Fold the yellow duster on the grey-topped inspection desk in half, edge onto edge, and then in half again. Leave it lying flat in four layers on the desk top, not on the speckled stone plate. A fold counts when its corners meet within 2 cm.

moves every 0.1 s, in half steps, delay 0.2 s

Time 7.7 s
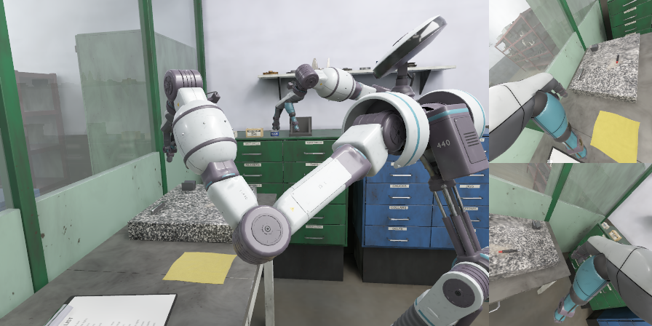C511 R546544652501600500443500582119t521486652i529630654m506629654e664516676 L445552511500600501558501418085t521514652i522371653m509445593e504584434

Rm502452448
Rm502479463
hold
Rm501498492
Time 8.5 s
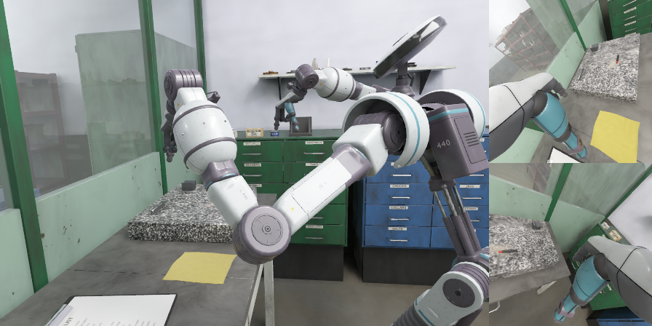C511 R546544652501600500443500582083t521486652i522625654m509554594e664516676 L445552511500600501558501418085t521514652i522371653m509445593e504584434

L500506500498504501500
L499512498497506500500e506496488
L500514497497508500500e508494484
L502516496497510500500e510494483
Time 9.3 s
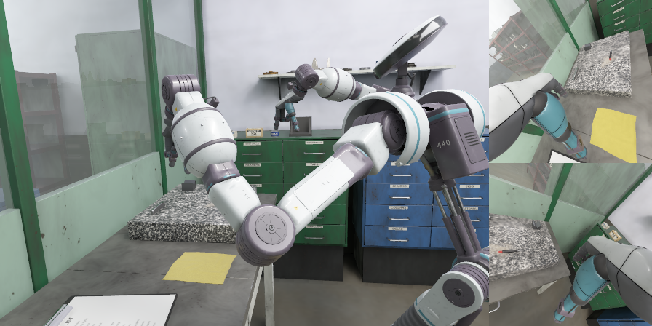C511 R546544652501600500443500582083t521486652i522625654m508555593e664516676 L446557510500600498550498413085t521514652i522371653m509445593e506583431

L504530495496518498500e516488474
L504530495497518500500e516486474
L503528493499520498500e516482471
L503532493498520497500e516482471
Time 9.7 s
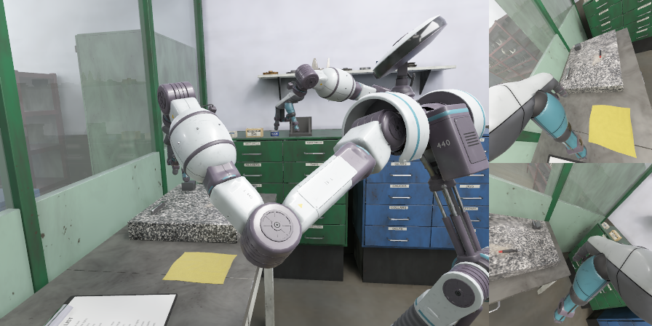C511 R546544652501600500443500582083t521486652i522625654m508555593e664516676 L446563509500600495538495407085t521514652i522371653m509445593e509580424

L503532493499520498500e516478471
L504534495499520498500e516478471
L505534494499520498500e518478470
L505530494500520497500e516476474
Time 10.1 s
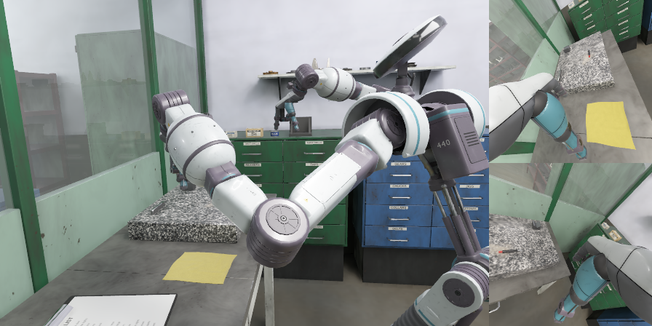C511 R546544652501600500443500582083t521486652i522625654m508555593e664516676 L447569508500600494526494404085t521514652i522371653m509445593e512577420

L505528494502520499500e514474475
L504530495502518499500e514472475
L503530493502518499500e512470476
L501526494502516499500e512472479
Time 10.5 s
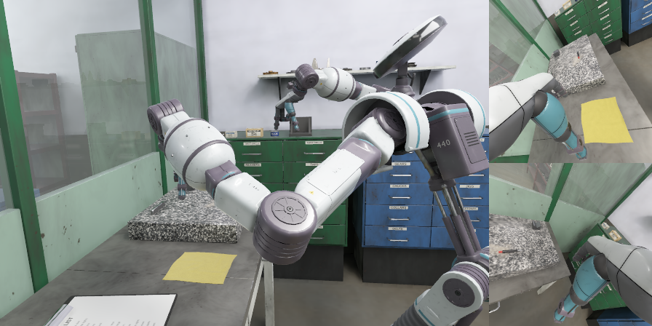C511 R546545652501600500443501582083t521486652i522625654m508555593e664516676 L448576507500600494510494401085t521514652i522371653m509445593e516571413

L504526495502516499500e510472480
L502524496503514498500e510468480
L504524495503514498500e508472484
L502520496504512499500e508476487
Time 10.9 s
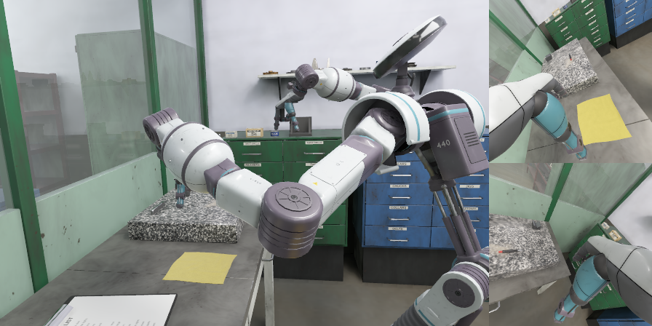C511 R546545652501600500443501582083t521486652i522625654m508555593e664516676 L448581506500600495499495400085t521514652i522371653m509445593e518565409

L502520496503512500500e506476488
L500518497503510500500e505474489
L500516497503510500500e505474489
L500516497503508500500e504480492
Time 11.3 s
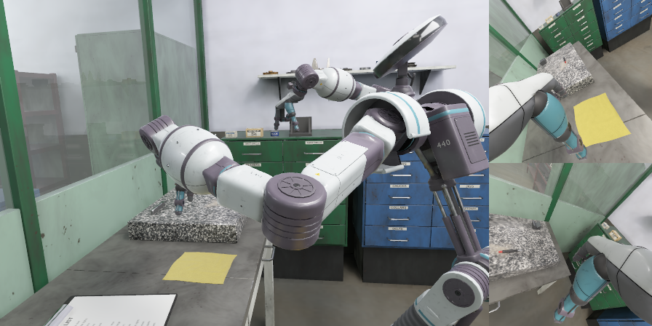C511 R546544652501600500443500582083t521486652i522625654m508555593e664516676 L449585505500600497490497401085t521514652i522371653m509445593e519559407

L499512498503506500500e502486496
L499510498502504499500e500488497
L500510497502504499500e500488497
L502508499502504499500e500490497
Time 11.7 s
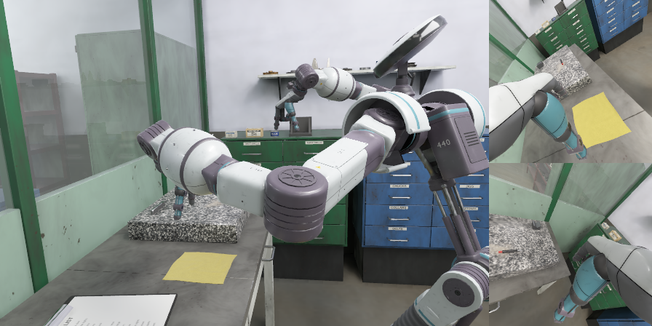C511 R546544652501600500443500582083t521486652i522625654m508555593e664515676 L449588505500600499485499401085t521514652i522371653m509445593e520556406

L500504500e500490497
hold
hold
hold
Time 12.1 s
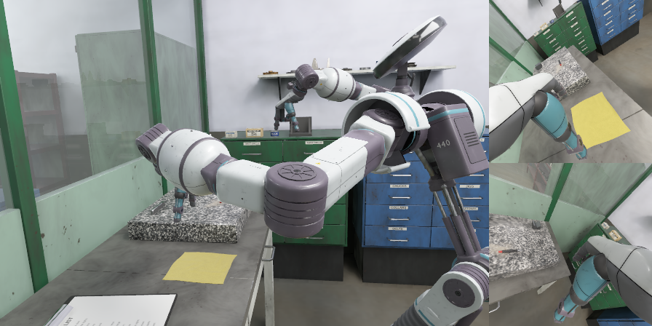C511 R546545652501600500443500582083t521486652i522625654m508555593e664516676 L449589505501600500484500401085t521514652i522371653m509445593e520554405

hold
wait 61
R490508485500498500500t500503501i499497501 L500504500501506502500t500497501i500510502
R476518466498494501500t500506501i499493500 L502510499501514502500t500494501i500513502
R455532441498490501500t500509501i500490500 L500518497500522500500t500491501i500515501
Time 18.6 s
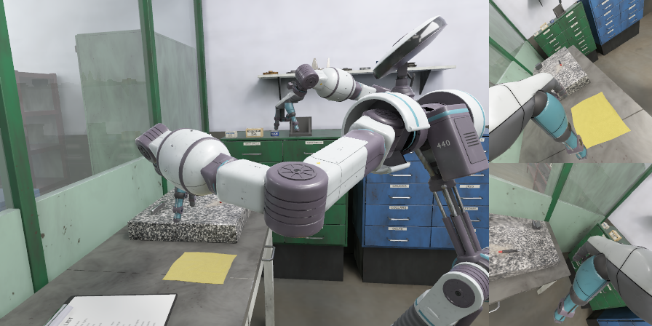C511 R546544652501600500443500582083t521486652i522625654m508555593e664516676 L449589505501600500484500401085t521514652i522371653m509445593e520554405

R440542423498488504500t500510501i500490500 L499524496500528500500t500490500i500512500
R430548410498484504500t500510500i500491500 L499530496500532500500t500489500i500511500
R427552405498482504500t500511500i500490500 L501530494500534500500t500489500i500510500
R428550404498484504500t500511500i500490500 L504528495500536500500t500489500i500510500
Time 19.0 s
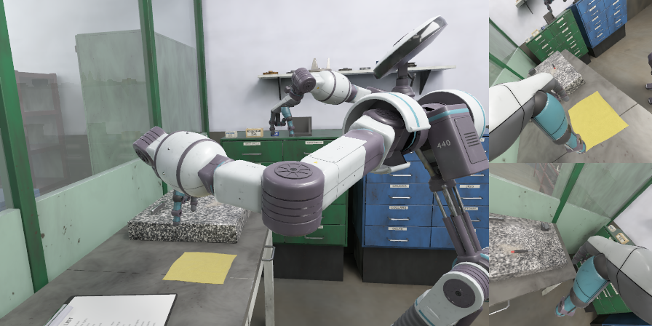C511 R536551639499600499437500578066t522497653i521613655m508555593e650520674 L449593504499600500467500406065t522503653i522389654m509445593e517554407

R427550402496484505500t500511500i500490500 L504526495500536500500t500489500i500511500e481482514
R428552404495484503500t500511500i500490500 L504528495500536500500t500489500i500511500
R427552405494482505500t500510500i501489500 L502528496498534501500t500489500i501511500
R427552405495482506500t500510500i501489500 L502528496498536501500t500489500i501511500
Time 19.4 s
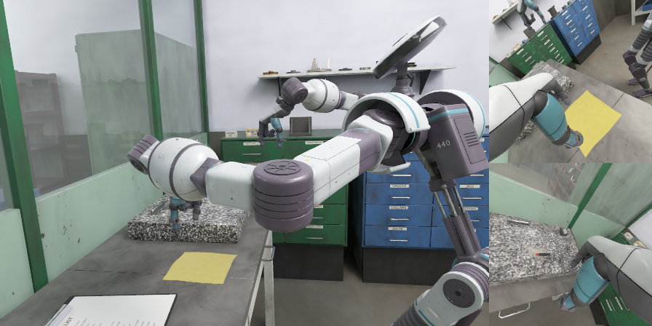C511 R521561620497600497428500570046t522511653i521600655m508555593e633525669 L450599503499600501445500417045t522489653i522403654m509445593e513551410

R427552405495482506500t500510500i501489500 L501528494500536500500t500490500i500504500
R428554404496484505500t500510500i500494500 L501526494500536500500t500490500i500504500
R428554404495484503500t500510500i500496500 L504526495500536500500t500491500
R430554405494482505500t500501499i500495499 L504528495500536500500t500497499i501507499m500500499
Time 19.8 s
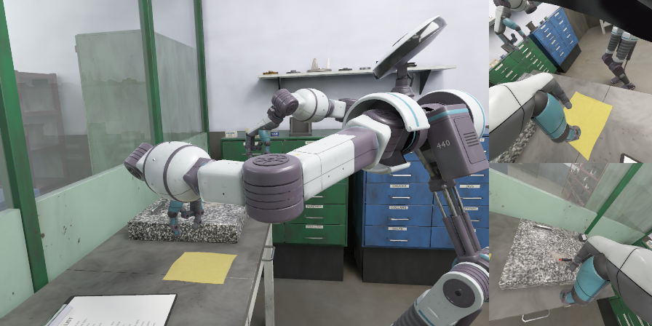C511 R508571602496600493421500561030t522521653i523589655m508555593e620530663 L450604502499600501427500431028t522478653i523413655m509446593e509550413

R428556406494482505500t501508498i502487497m500500497 L504528495500536500500t500501500i500501500m499500500
R429558408495482506500t500501500i500499500m500499500e435516448 L502526496500536500500t500499500
R429560408495482506500t500502500i500500501e438506444 L502524496500538500500t500497500i500502500
R431560411494484505500t500507499i500496499m500500498 L503528493500538500500t501487498i502512498m501500497
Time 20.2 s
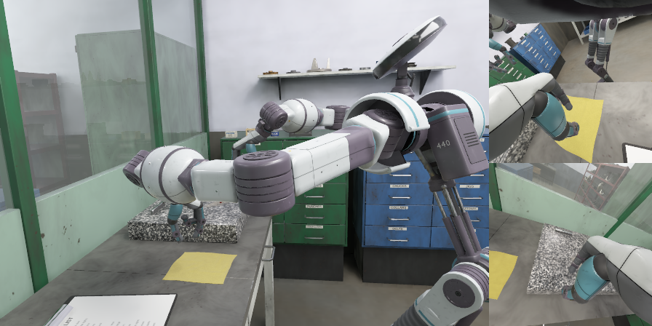C511 R491583580495599489413501550015t522531652i524578653m508555591e601537650 L451610501499600502411500455020t521472653i523417654m508446593e504548418

R433562413494484505500t499501500i499503500m500501501e445556441 L502528496500536500500t500499500i500499500m501500500
R433568417494482505500e448572439 L502528496500536500500t499501501
R433572417492482506500m500500502e452570436 L500526497500538500500t499504501m500500502
R436578421492482506500e456562435 L502528496500538500500
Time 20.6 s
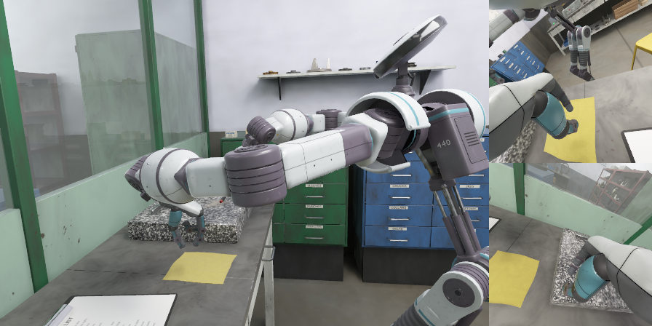C511 R478596562494599485408501539012t522534652i523580654m509554592e589545637 L451616500499600503402500479012t522465652i524421654m509446592e500545423

R440584423494482505500e461560435 L502528496500538500500
R449582436494484505500 L502526496500534500500
R461578452495488503500e482566451 L502524496500530500500
R473564473495492503500e494560467 L502516499500522500500
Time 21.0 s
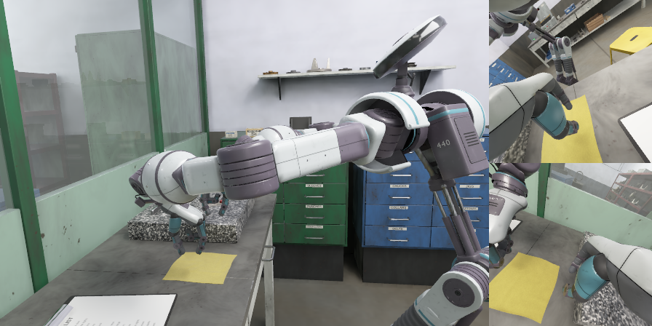C511 R465612545495598479404501527016t521532653i523584654m509554593e580557624 L451621499500600503400500506017t521468653i523416654m509446593e497543427

R485550486497494502500e500546480 L503510500500514500500
R493528497 L501504502500508500500
L500502500
hold
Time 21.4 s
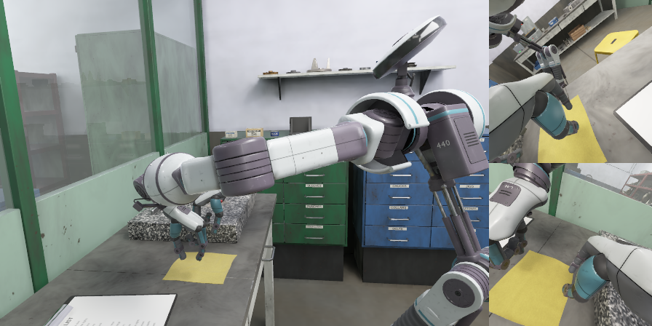C511 R460624539496597476402501521016t521532653i523584654m509554593e579565618 L452625499501600504402500520017t521468653i523416654m509446593e496542429

hold
hold
hold
R503516500 L502514499
R504532499e509538496 L502528499
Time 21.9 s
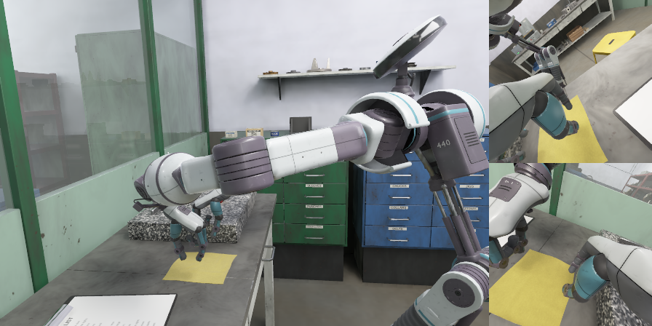C511 R460625539495597476402500521016t521532653i523584654m509554593e579566618 L451625499501600504402500521017t521468653i523416654m509446593e496542429

R506546498500498500500e516562491 L503542498500498500500
R506550498e517558493 L502546499
R506548501e512536496 L503544498
R506542501 L502536499
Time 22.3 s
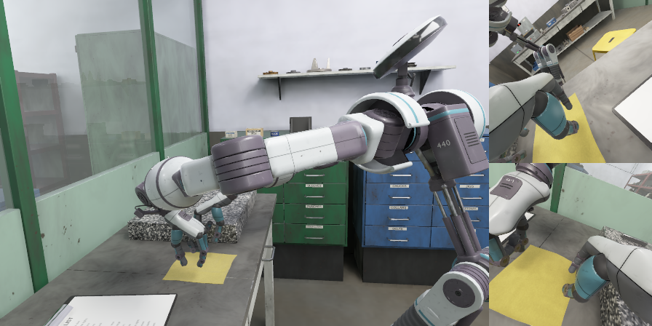C511 R461631539496597476402500520016t521532653i523584654m509554593e581572617 L452631499501600503402500521017t521468653i523416654m509446593e495542430

R504532499 L503528498
R502526499500500503500 L502522499
R499520498 L500518500
R500516500500500500500 L500514500
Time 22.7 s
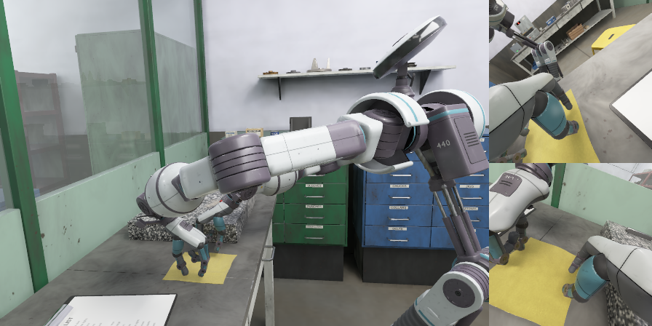C511 R462639539495597476402500520016t521532653i523584654m509554593e583578616 L452638499501600504402500520017t521468653i523416654m509446593e494542432

R500510500e503514493 L500510500
R500508500e507522493 L500508500
Lt500501500
Li499499501
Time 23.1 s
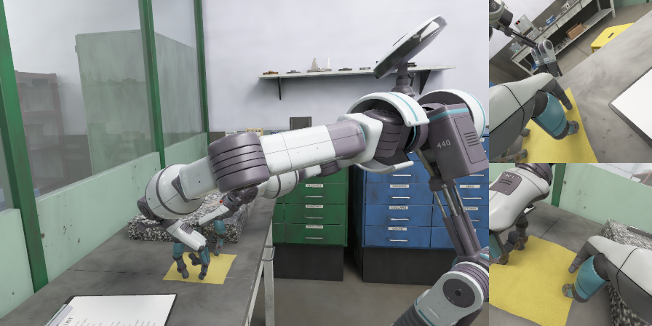C511 R462642539495597476402500520015t521533653i523584654m509554593e584581615 L452640499500600504402500520017t521468653i523416654m509446593e493541433

Rt500498501
L498508501500500500500t500497500i499500500m500500499
Rt500499501 Lt500493499i500504499m500500497
Rt500503500i500496500 Lt501489498i501508498m500501496
Rt500504500 Lt501488498i502510498m500500496
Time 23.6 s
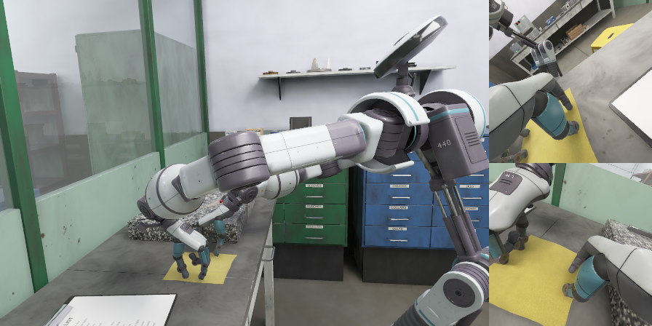C511 R462642539495597476402500520015t521533653i523584654m509554593e584582615 L453640499501600503402500521016t522468653i523417654m509446593e493541433

Rt500504500 L496508498i501508498m500500496
Rt500504500i500496500 Lt500495499i501505499m500500496
Rt500505500 Lt500496499i500504499m500500496
Rt500505500i500496500 Li500503500m500500496
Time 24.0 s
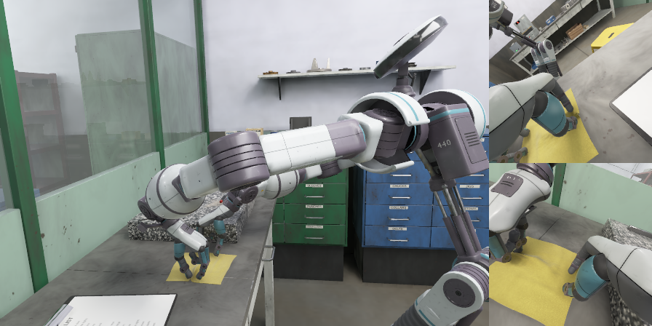C511 R462642538495597476402500520012t521535653i523580655m509554593e584582615 L452640499500600503402500521000t522456651i524426652m509446587e493541433

Rt500506500i500496500 Lt500497500m500500496
Rt500506499i501496500 Lt500497500i500502500m500500496
Rt500507499i501496500 Lt500497500i500502500m500500497
Ri501496500 Lt500497500i500503500m500499497
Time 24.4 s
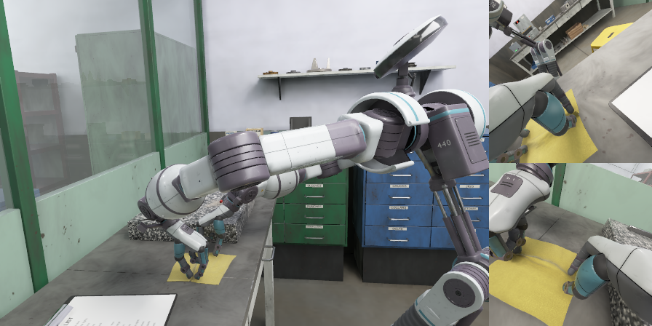C511 R462642538495597476402500520006t522538654i524575655m509554593e584582615 L453641499500600503402500520000t522453651i525430652m509446582e493541433

Rt499505500i500496500 Lt500497500
Rt499504500i500496500 Lt500497499i500504499m500499499
Rt499505500i500496500 Lt501496499i501504499
Rt499506499i500496500 Li501505499
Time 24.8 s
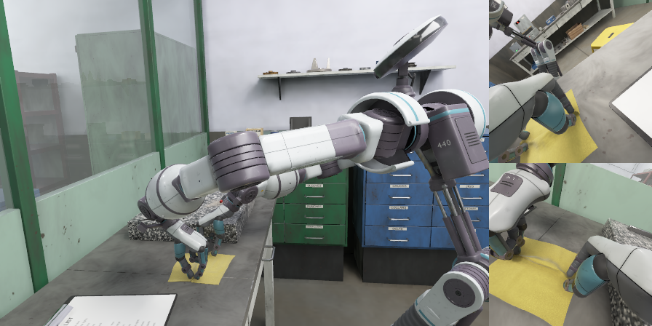C511 R462642538495597476402500520000t522542654i524570655m509554593e584582615 L453640499500600503402500520000t522451651i525430653m509445579e493541433

Rt499507499i500495500 Lt500496499
Rt499506500
Ri501495499 Lt500495499
Rt500506500i501495499
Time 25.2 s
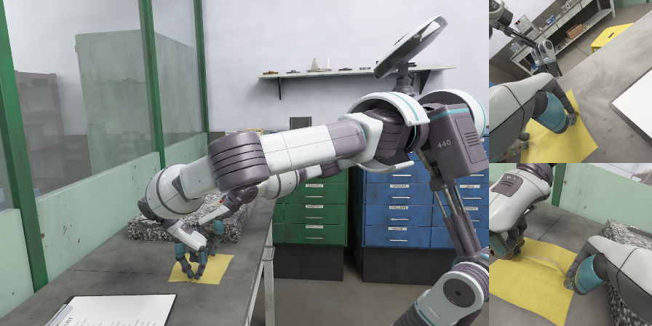C511 R462642538495597476402500520000t522547653i525566655m509554593e584582615 L453640499501600503402500520000t522451651i525431653m509444579e493541433

Rt500508499
Rt500508497i501494498m500500499 Lt500494498i500506498
Rt500512496i501490497m500500496 Li501506498
Rt501515494i502486495
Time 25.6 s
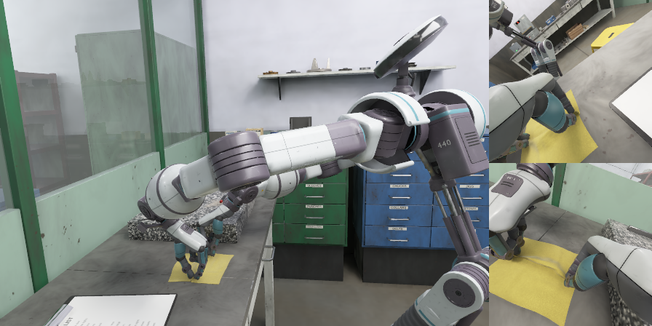C511 R462641538495597476402500520000t522548655i525564655m509554593e584582615 L453640499501600503402500520000t522451651i525431653m509444579e493541433

Rm500500496
Rt501516495m500500496
Ri502487495m500500496
Rm500500496
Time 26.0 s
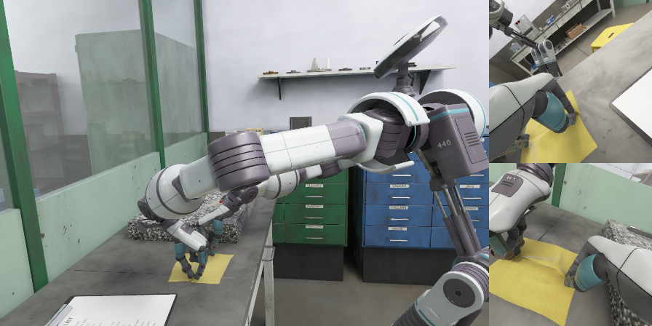C511 R462642538495597476402500520000t522548654i525562654m509554588e584582615 L453640499501600503402500520000t522451651i525431653m509444579e493541433

Rm500500496
Rm500500496
Rm500500496
Rm500501497
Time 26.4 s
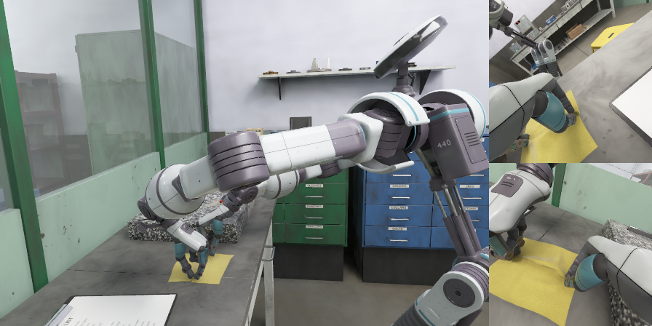C511 R462641538495597476402500520000t521548654i525562654m509555583e584582615 L453640499501600503402500520000t522451651i525431653m509444579e493541433

R500508503m500501498 L497504500
R501500502 L499496498
R504490499 L503484498
R509480499 L509474499
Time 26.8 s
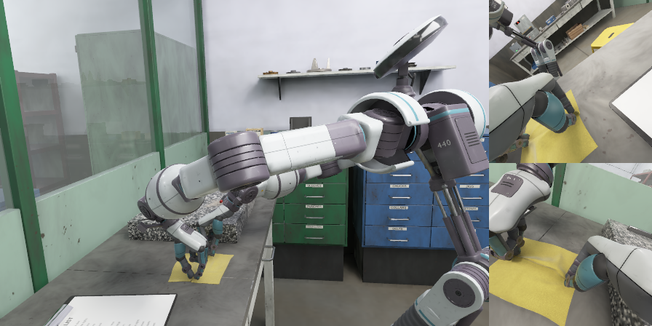C511 R462641538495597476402500520000t521548654i525562654m509555579e584582615 L453640499501600503402500520000t522451651i525431653m509444579e493542433

R514472495t502516495i502490496 L514470499
R515474497t502517495i502489496 L516476498
R512482496i502488496 L513482498
R506492498t500504499i499503501m500500501
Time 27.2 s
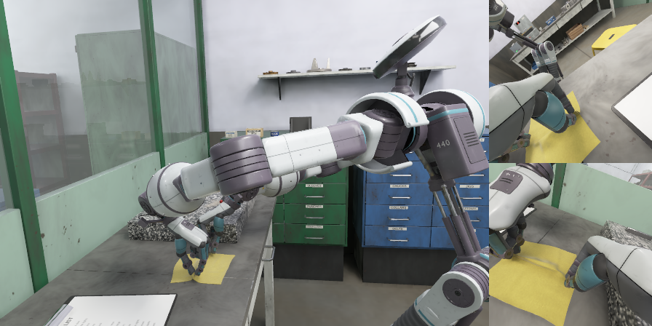C511 R464638538495597476402500520000t521548655i526561654m509556579e584580617 L454636499500600503402500520000t522451651i525431653m509444579e495543430

Rm500499506
Rm500499509
Rm500499509
Rt501504499m500500506
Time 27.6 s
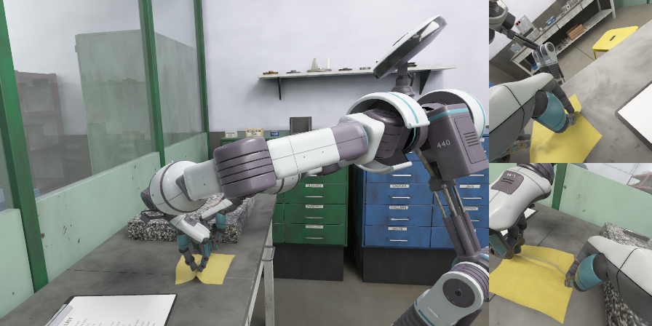C511 R465636538495597476402500520000t521549654i525565655m509555581e584579618 L456634498500600503402499520000t522451651i525431653m509444579e496543428

R500500500t501503499m500500504
Rm500500503
Rt501503499
L500500500
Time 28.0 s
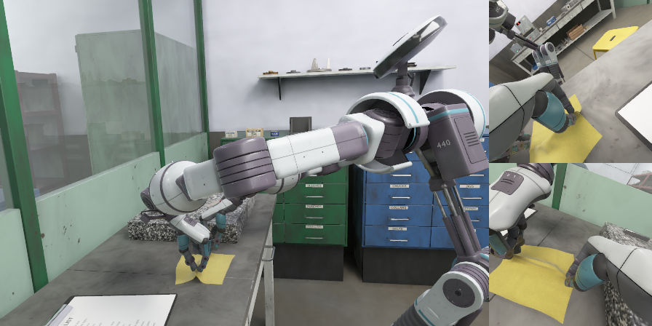C511 R465636538495597476402500520000t521549654i525566656m509554592e584579618 L456634498500600503402500520000t522451651i525431653m509444579e496543428

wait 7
Ri501497499
hold
Rt501504499
Rt501505499i500496499m500500499
Rm500500498
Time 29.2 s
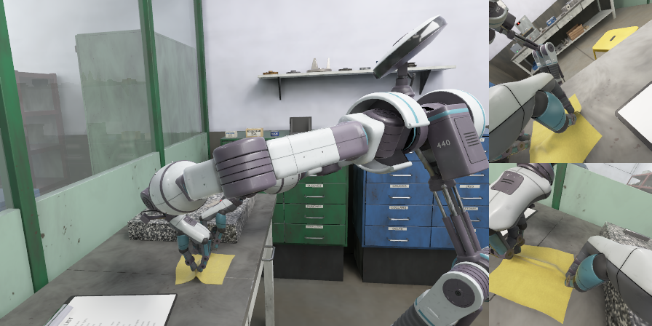C511 R465636538495597476402500520000t521549654i525566655m509554592e584579618 L456634498500600503402500520000t522451651i525431653m509444579e496543428

Rm500500497
Rt500503499i500498499m500500499
Rt500502499i500499500m500500501
Rm500500502
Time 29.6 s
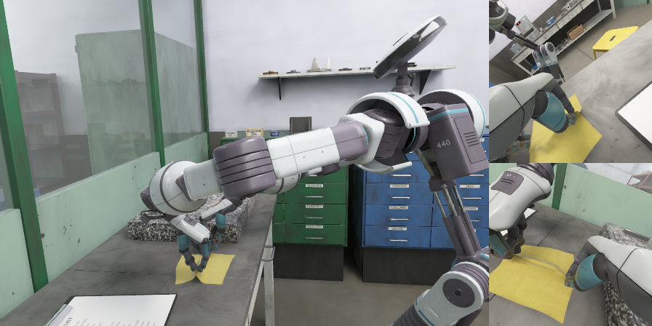C511 R465636538495597476402500520000t521549654i525565655m509554590e584579618 L456634498500600503402500520000t522451651i525431653m509444579e496543428

Rt501503499i500501500m500500502
hold
Rm500500501
Rt501503499
hold
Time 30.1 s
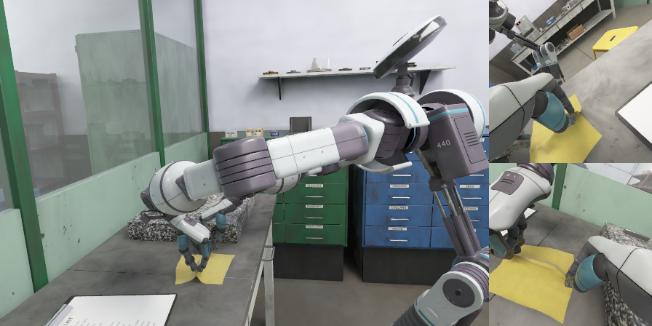C511 R465636538495597476402500520000t521547654i525563655m509554592e584579618 L456634498500600503402500520000t522451651i525431653m509444579e496543428

Ri500502501
hold
Rt500503499
Rt501505498i501497499m500500499
Rt501505499m500500497
Rt501505499
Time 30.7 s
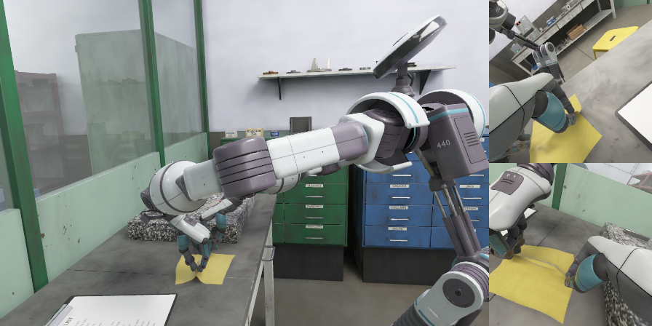C511 R465636538495597476402500520000t521549653i526566655m509554592e584579618 L456634498500600503402500520000t522451651i525431653m509444579e496543428

R498500501t500500499i499501500
R496502501502500499500t500489500i498514502m500500501
R493500500504500499500t500481500i498513499m500500503
R490500500504500499500t500482500i497520500
R490500500504500499500i498511499
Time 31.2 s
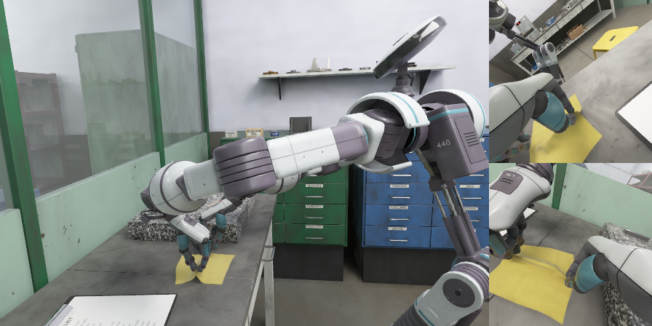C511 R465636538495597477402500520000t521548653i525569656m509554590e584579618 L456634498500600503402500520000t522451651i525431653m509444579e496543428

R490502500506500498500
R490504500
R491504501504500499500
R494506502
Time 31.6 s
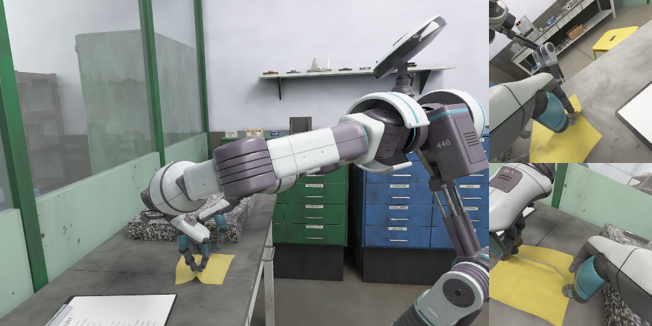C511 R463636538496598481402500520019t521530653i522586655m509554593e581577615 L456634498500600503402500520000t522451651i525431653m509444579e496543428

R494506499503500500500t500501500
R497510500
R499510498
R500510500
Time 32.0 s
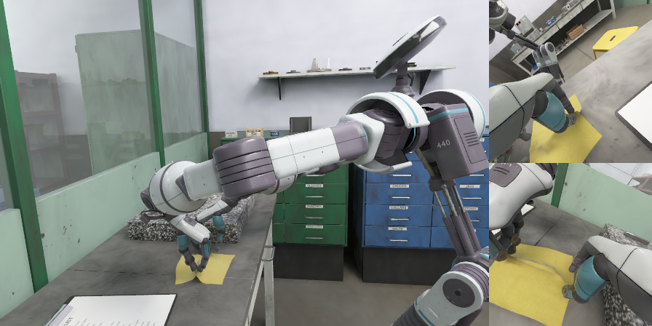C511 R461637538496598482402500520019t521530653i522586655m509554593e581577614 L456634498500600503402500520000t522451651i525431653m509444579e496543428

R500510500
R500512500
R500514500
R500512500
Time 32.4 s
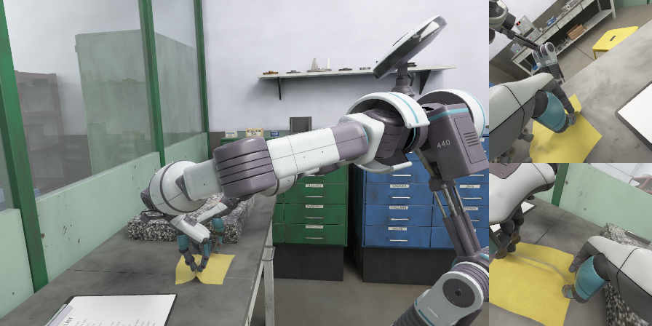C511 R461639538496598483402500520019t521531653i522586655m509554593e581578613 L456634498500600503402500520000t522451651i525431653m509444579e496543428

R500512500
R500512500
R500512500
Ri500499499
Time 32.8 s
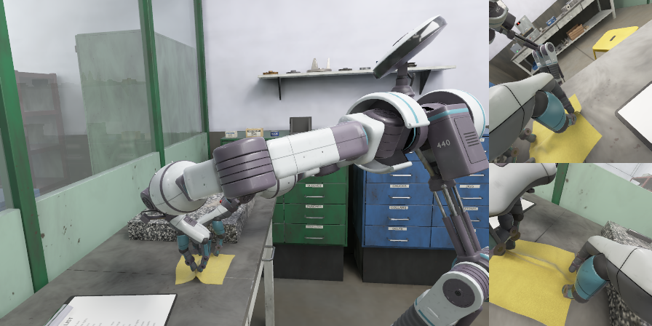C511 R461642538496598483402500520019t521531653i522586655m509554593e581579613 L456634498500600503402500520000t522451651i525431653m509444579e496543428

hold
hold
Rt501499501
Rt501500500i500499500
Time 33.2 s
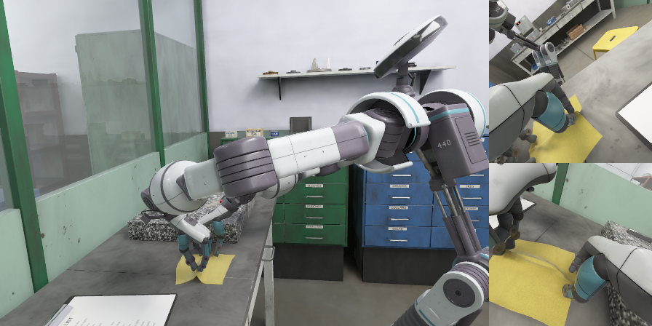C511 R461642538496598482402500520018t521531653i523585655m509554593e581579613 L456634498500600503402500520000t522451651i525431653m509444579e496543428

Rt501504499i501495499m500500498
Rt501509498i501491498m500499496
Rt501510498i501490498
Rm500500496
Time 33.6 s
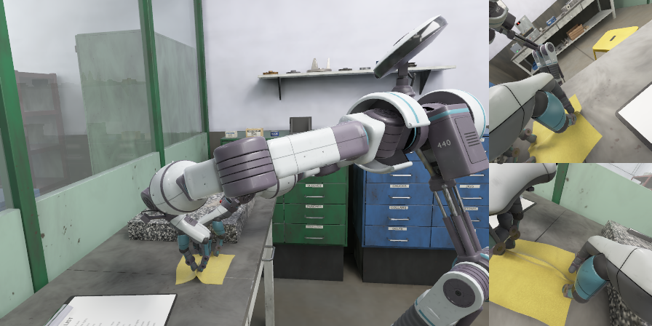C511 R462642538497598482402501520012t522534652i523580653m509554591e581579613 L456634498500600503402500520000t522451651i525431653m509444579e496543428

Rt500505500m500500496
Rt500504500i501497500m500500496
Ri500497500m500500496
Rt499503500i500497500m500500496
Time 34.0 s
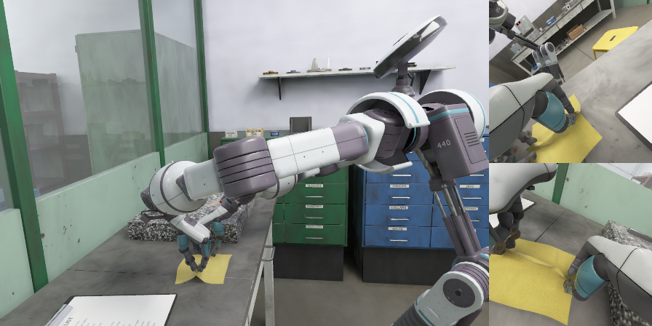C511 R461642538497598482402500520001t523542651i524573652m509554585e581579613 L456634498500600503402500520000t522451651i525431653m509444579e496543428

Rt499504500i500496500m500500496
Rm500501497
Rt499504500i500496499m500501498
Rt500503500i501496499m500502498
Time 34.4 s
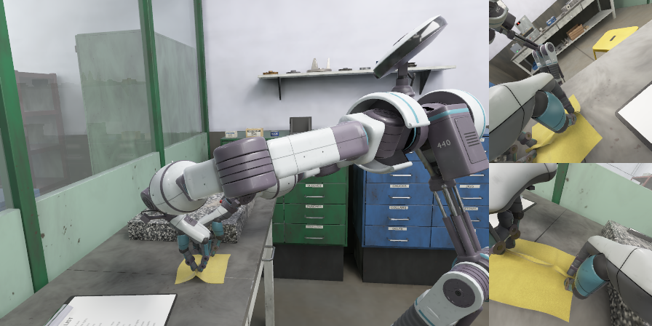C511 R461642538496598482402500520000t523547650i525569653m509554581e581579613 L456634498500600503402500520000t522451651i525431653m509444579e496543428

Rt500503500
hold
Rt499503499i500495499
R501498502
R504486502t500504499
R508476501t500503500i501496499e504496509
R513470498t500500501i500499500
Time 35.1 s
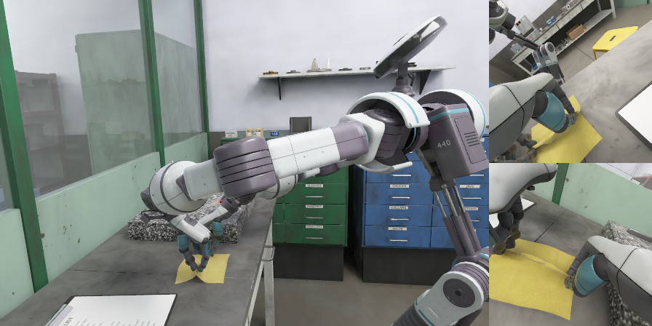C511 R462642538496598483402500520000t522548651i525568653m509556579e581579613 L456634498500600503402500520000t522451651i525431653m509444579e496543428

R515474497t500499501i500501500m500500501
R513480498i500499500m500500502
R507492500
R503498500t500501500
